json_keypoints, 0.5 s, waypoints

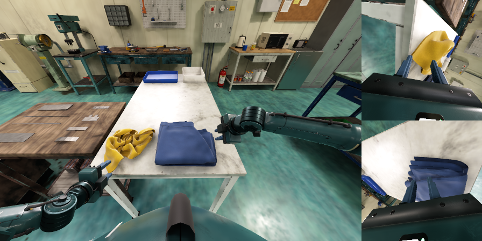R 493 -174 118, 50 21 -84, -86 0 -51, 28. L 373 309 34, 84 1 -54, 54 -1 84, 48. Base. Head 0 40. Camera 108 -3 521, 77 0 -64, 0 -100 0
{"right": {"points": [433.6, -199.3, 219.2, 513.7, -173.8, 130.3, 472.5, -173.5, 106.1]}, "left": {"points": [271.8, 307.9, 98.8, 391.1, 308.6, 62.5, 354.3, 309.0, 5.3]}, "base": [0.0, 0.0, 0.000], "head": [-0.002, 0.697]}

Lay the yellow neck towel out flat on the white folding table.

{"right": {"points": [438.0, -196.9, 217.6, 517.5, -171.7, 128.1, 476.0, -171.5, 104.1]}, "left": {"points": [275.8, 310.1, 96.6, 395.6, 310.6, 60.5, 356.9, 310.9, 1.4]}, "base": [0.5, 0.0, -0.001], "head": [0.001, 0.697]}
